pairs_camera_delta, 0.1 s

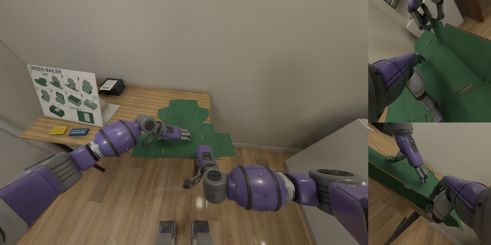R 71 160 578, -1 37 93, -1 -93 37, 0, tips 17 34 107, 20 48 106, 6 45 63, -11 43 55. L -53 94 672, 0 40 92, -100 1 0, 96, tips 15 36 106, 21 -129 107, 4 -130 108, -13 -131 104. Base. Head 0 52. Camera 1398, 0 -62 -79

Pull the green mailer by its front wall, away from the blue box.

R: position x=+0 y=-1 z=+0 thumb thumb_x=+1 thumb_y=+19 thumb_z=-15 index index_x=+5 index_y=-20 index_z=-19 middle middle_x=+0 middle_y=-1 middle_z=+0 ring ring_x=+0 ring_y=+0 ring_z=+0 | L: position x=+0 y=-1 z=-1 thumb thumb_x=+0 thumb_y=+0 thumb_z=+0 index index_x=+0 index_y=+0 index_z=+0 middle middle_x=+0 middle_y=+0 middle_z=+0 | base forward=+0 left=+0 turn_left=+0.0 | head pan=+0.0 tilt=-0.1
